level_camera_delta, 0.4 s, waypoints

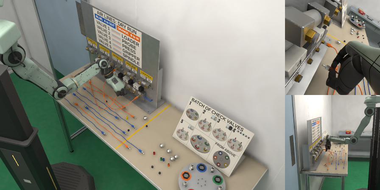R -151 1388 1432, 8 99 13, 69 4 -72, 0, tips 23 43 129, 25 68 131, 8 54 76, -13 52 67. Base. Camera 1464, 0 70 71, 100 0 0

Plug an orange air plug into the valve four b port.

R511514513502503501500t502518490i504480486m500500500r499500501 B500500500
